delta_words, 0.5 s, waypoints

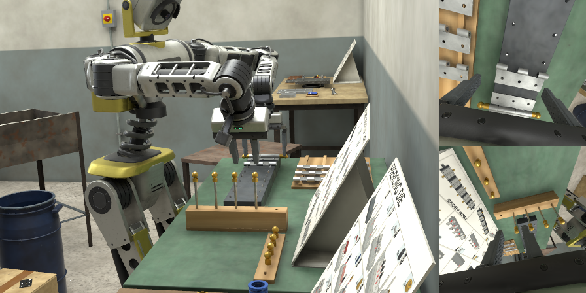R 40 305 1256, 10 85 52, -98 0 19, 33. L 119 436 1852, 0 100 0, -98 0 19, 110. Base. Camera 511, -1 22 98, 100 5 0

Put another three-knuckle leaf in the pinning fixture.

R right 0 tipaway 0 L right 138 up 1 near 4 tipaway 0 B500500500
